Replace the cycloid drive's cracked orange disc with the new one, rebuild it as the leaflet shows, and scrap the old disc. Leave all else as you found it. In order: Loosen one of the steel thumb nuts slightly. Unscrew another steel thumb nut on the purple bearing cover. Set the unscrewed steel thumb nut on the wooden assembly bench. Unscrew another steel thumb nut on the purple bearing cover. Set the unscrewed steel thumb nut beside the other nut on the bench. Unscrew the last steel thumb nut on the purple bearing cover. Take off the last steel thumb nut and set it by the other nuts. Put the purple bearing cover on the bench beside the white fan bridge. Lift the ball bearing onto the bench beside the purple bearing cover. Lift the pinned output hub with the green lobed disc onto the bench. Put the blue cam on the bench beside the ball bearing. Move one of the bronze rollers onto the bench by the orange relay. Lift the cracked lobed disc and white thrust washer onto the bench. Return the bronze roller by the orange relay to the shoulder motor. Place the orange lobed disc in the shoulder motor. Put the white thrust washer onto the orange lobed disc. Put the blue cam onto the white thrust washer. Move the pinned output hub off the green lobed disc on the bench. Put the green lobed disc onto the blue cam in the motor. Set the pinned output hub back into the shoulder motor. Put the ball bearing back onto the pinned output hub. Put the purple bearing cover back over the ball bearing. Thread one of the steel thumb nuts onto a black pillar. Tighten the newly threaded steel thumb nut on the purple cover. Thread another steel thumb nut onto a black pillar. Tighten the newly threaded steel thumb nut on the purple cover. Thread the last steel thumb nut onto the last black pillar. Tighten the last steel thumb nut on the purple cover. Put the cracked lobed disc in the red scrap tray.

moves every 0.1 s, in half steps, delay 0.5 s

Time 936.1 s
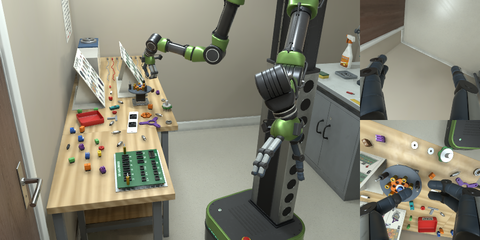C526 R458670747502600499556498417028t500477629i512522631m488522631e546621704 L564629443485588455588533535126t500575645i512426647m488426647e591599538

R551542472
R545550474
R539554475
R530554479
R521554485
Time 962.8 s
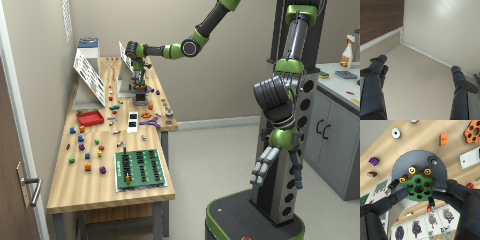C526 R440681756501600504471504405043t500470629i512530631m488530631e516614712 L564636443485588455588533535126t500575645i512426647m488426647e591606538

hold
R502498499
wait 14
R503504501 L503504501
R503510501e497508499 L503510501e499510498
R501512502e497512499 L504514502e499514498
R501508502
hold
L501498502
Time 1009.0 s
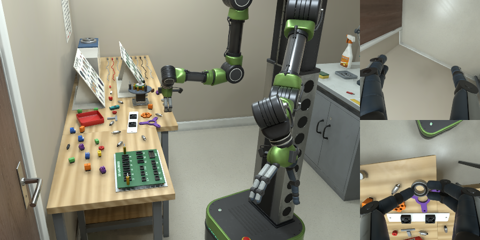C526 R482695690500600500515500401022t500481629i512520630m488520630e569643696 L564650443485588455588533535126t500575645i512426647m488426647e590619538

R466460560506500501500
R465460558506500501500
R467462557506500501500
R465462558506500501500
R466464560506500501500
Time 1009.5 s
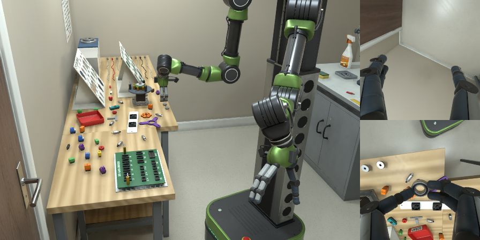C526 R476683699499600502515502401022t500481628i512521631m488521631e564643695 L564650443485588455588533535126t500575645i512426647m488426647e590619538

R466462560506500501500
R466464560506500501500
R464468561506500501500
R462474565
R461482566
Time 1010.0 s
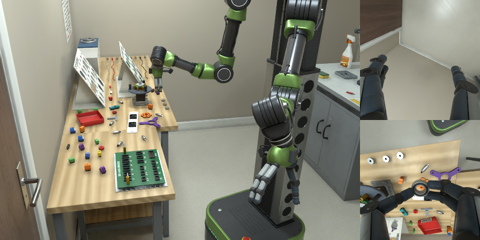C526 R468674712499600506515506401022t500482628i512521631m488521631e556643695 L564650443485588455588533535126t500575645i512426647m488426647e590619538

R459490567
R460496565
R460500565501500502500
R460500565
R460500565
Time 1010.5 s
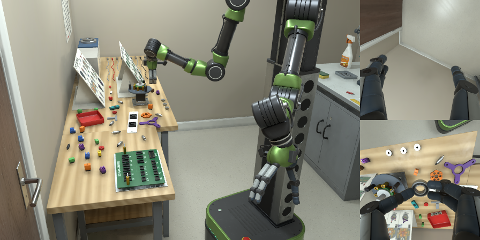C526 R460668726499600509515509402022t500482628i512521631m488521631e547641697 L564649443485588455588533535126t500575645i512426647m488426647e591619538

R461498563
R463498559
R467498554
R469498550
R474500543
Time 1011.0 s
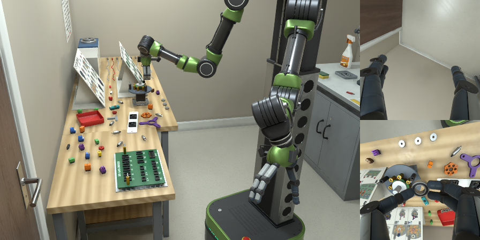C526 R451667740499600509515509402022t500482628i512521631m488521631e537638702 L564649443485588455588533535126t500575645i512426647m488426647e591619538

R481506533
R489514522
R495520513
R497522507
R501522502
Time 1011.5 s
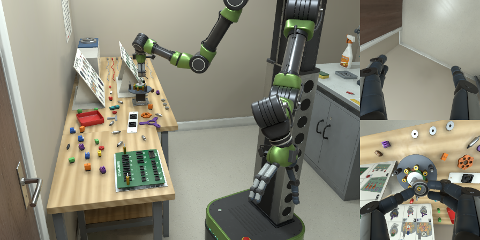C526 R443667753499600509515509402022t500482628i512521631m488521631e528634707 L564649443485588455588533535126t500575645i512426647m488426647e591619538

R503520501
R503516501
R501510502
hold
hold
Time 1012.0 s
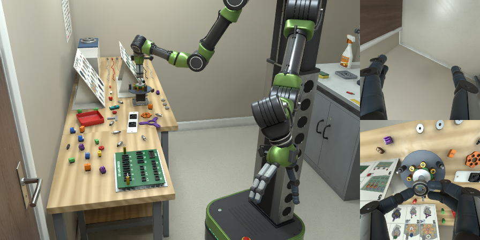C526 R440671757498600509515509402022t500482628i512521631m488521631e525632709 L564649443485588455588533535126t500575645i512426647m488426647e591619538

hold
hold
hold
R503498501
hold
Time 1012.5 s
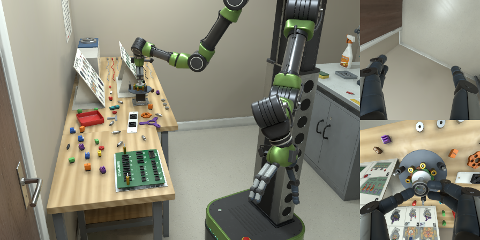C526 R440674757498600509515510402022t500482628i512521631m488521631e526632709 L564649443485588455588533535126t500575645i512426647m488426647e591619538

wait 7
R503500501497500499500
R502500503494500499500
R502502503493500497500t500502499i500497498m500497498
R501502504494500499500
R501500502494500499500
R501500502
hold
hold
hold
